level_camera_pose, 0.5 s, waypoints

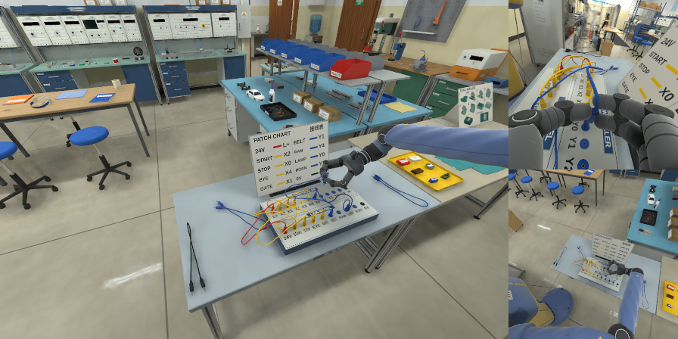R 303 598 683, -87 41 -27, -34 -12 93, 1, tips 0 -13 157, 15 8 159, -15 12 160. Base. Head -2 38. Camera 751, 0 62 78, 100 1 0
R576650421413541473466488593001t500500500i500500500m500500500 B500500500 E500500

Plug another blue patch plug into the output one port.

R576661421412540473466488593000t500512493i500491495m500488494
